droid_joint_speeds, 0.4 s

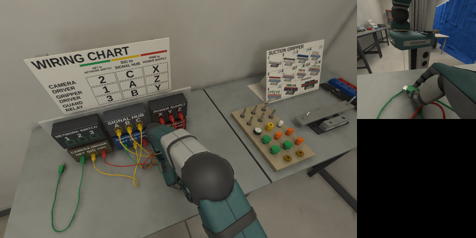R joints -82 56 74 98 -127, 159 418 26, 42 -43 -80, -74 -67 -3, 2, tips 15 36 124, 16 59 125, 6 45 63. Torso joints 598. Base. Head 53 49. Camera -12 235 698, 40 52 -75, 79 -61 0

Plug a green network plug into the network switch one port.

[-0.01, -0.10, 0.10, -0.06, 0.16, 1.00, 0.000, 0.000, 0.000, 0.000, 0.000, 0.000, 0.000, 0.000, 0.000, 0.000, 0.000, 0.000, 0.000, 0.00, 0.00]
